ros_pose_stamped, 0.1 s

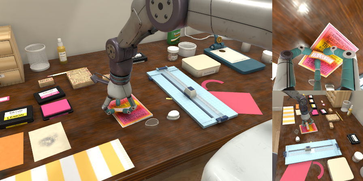R 554 121 774, 14 3 -99, 21 -98 0, 30, tips 0 -22 111, 19 11 111, -19 11 111. Camera 12 308 1227, 76 -35 -55, -42 -91 0
pose: {position: {x: 0.5536, y: 0.1209, z: 0.7738}, orientation: {x: -0.992, y: -0.108, z: -0.071, w: 0.009}}
gripper: {position: 0.0303}
thumb: {thumb_x: 0.0000, thumb_y: -0.0222, thumb_z: 0.1112}
index: {index_x: 0.0187, index_y: 0.0108, index_z: 0.1112}
middle: {middle_x: -0.0188, middle_y: 0.0109, middle_z: 0.1113}

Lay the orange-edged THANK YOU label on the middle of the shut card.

pose: {position: {x: 0.5550, y: 0.1210, z: 0.7740}, orientation: {x: -0.987, y: -0.129, z: -0.092, w: 0.009}}
gripper: {position: 0.0308}
thumb: {thumb_x: 0.0000, thumb_y: -0.0221, thumb_z: 0.1111}
index: {index_x: 0.0188, index_y: 0.0112, index_z: 0.1113}
middle: {middle_x: -0.0189, middle_y: 0.0113, middle_z: 0.1114}
